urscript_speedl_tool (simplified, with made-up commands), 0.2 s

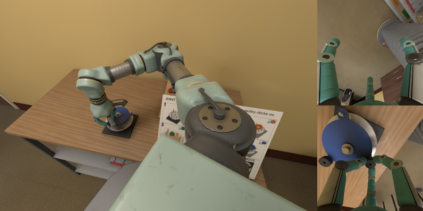R -227 522 362, 0 100 0, -33 0 -94, 19, tips 0 -17 146, 18 6 146, -12 12 146. L -426 240 -158, 0 100 0, 53 0 85, 142, tips 0 82 147, 71 -41 147, -71 -41 147. Base. Head -58 48. Camera 623, 0 74 67, 100 0 0

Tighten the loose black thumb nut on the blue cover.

right: speedl(in_tool([0.002, 0.001, 0.000, 0.02, 0.02, 1.04]), a=5)
right: rq_move(247)
right: set_thumb([0.000, 0.000, 0.000])
right: set_index([-0.007, 0.005, 0.002])
right: set_middle([-0.014, -0.009, 0.005])
left: speedl(in_tool([0.000, 0.000, 0.000, 0.00, 0.00, 0.00]), a=5)
left: rq_move(0)
left: set_thumb([0.000, 0.000, 0.000])
left: set_index([0.000, 0.000, 0.000])
left: set_middle([0.000, 0.000, 0.000])
set_base([0.000, 0.000, 0.00])
set_head([0.00, 0.00])
